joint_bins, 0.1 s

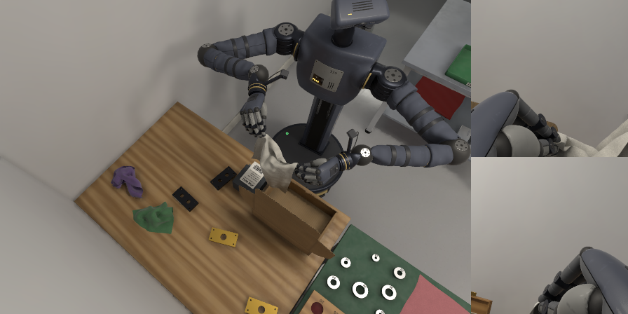R joints 87 46 -64 126 29 -56 94, 550 -36 489, 55 64 -54, 73 -5 68, 0, tips 13 42 125, 18 50 125, 5 48 126, -13 47 121, -27 49 110. L joints 87 67 -87 124 11 -20 139, 553 108 394, 30 -89 -34, -92 -17 -36, 0, tips 12 -46 124, 21 -50 126, 3 -51 127, -12 -47 122, -28 -48 109. Torso joints 729. Base. Camera 1016 226 1386, -34 -29 -89, -56 82 -5

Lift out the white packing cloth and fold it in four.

130 123 128 126 127 124 127 0 128 128 128 128 128 128 128 128 128 128 128 128 128 128 128 116 127 135 128 123 127 139 0 128 128 128 128 128 128 128 128 128 128 128 128 128 128 128 128 128 128 128
